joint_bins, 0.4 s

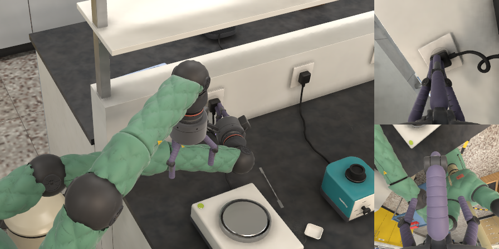R joints -34 25 6 68 -17 93 35, 495 10 337, 0 0 -100, 0 -100 0, 102. L joints -3 73 16 20 -111 83 18, 804 360 135, 27 96 -4, 0 -4 -100, 2. Torso joints 148. Camera -19 -892 1351, 37 66 -65, 89 -46 4

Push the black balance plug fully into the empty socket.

128 129 128 128 128 128 128 255 130 129 126 128 128 126 127 0 128
